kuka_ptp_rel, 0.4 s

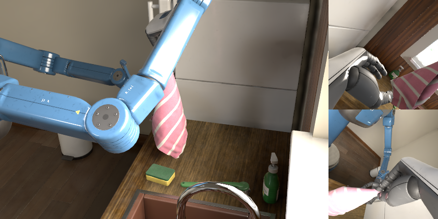R joints 82 55 -50 89 125 -99 -80, 685 -323 452, 25 22 -94, -50 87 7, 0, tips 19 58 177, 31 73 179, 5 72 177, -18 70 173, -39 73 155. L joints 50 28 -69 93 103 -12 37, 726 -177 179, -24 -96 -14, -97 24 0, 50, tips 21 -31 176, 30 -102 178, 5 -103 178, -18 -103 173, -39 -105 155. Torso joints 484. Camera 105 -1440 1001, 38 77 -52, 88 -47 -4

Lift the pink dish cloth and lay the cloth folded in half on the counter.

L: GRIP(50.3)
